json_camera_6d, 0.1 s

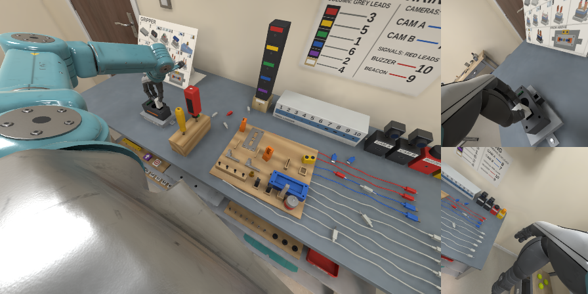R 547 230 31, 0 61 79, 71 -56 43, 96, tips 15 -12 123, 21 106 124, 4 106 125. L -272 -211 731, -1 62 79, 85 42 -32, 11, tips 15 -33 124, 21 -59 125, 4 -59 125. Base. Head 45 52. Camera 570, 0 -61 -79
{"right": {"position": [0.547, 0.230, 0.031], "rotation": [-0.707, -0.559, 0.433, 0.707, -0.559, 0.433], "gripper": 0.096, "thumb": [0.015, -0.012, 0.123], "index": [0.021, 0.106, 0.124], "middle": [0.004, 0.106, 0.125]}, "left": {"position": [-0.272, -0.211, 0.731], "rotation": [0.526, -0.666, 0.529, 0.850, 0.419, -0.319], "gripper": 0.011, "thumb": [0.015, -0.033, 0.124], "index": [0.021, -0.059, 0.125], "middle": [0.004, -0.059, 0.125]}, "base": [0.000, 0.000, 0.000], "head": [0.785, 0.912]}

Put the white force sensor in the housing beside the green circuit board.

{"right": {"position": [0.546, 0.230, 0.031], "rotation": [-0.707, -0.559, 0.433, 0.707, -0.559, 0.433], "gripper": 0.096, "thumb": [0.015, -0.012, 0.123], "index": [0.021, 0.106, 0.124], "middle": [0.004, 0.106, 0.125]}, "left": {"position": [-0.272, -0.209, 0.735], "rotation": [0.527, -0.661, 0.534, 0.850, 0.412, -0.328], "gripper": 0.000, "thumb": [0.016, -0.045, 0.121], "index": [0.021, -0.051, 0.122], "middle": [0.004, -0.054, 0.123]}, "base": [0.000, 0.000, 0.000], "head": [0.785, 0.912]}
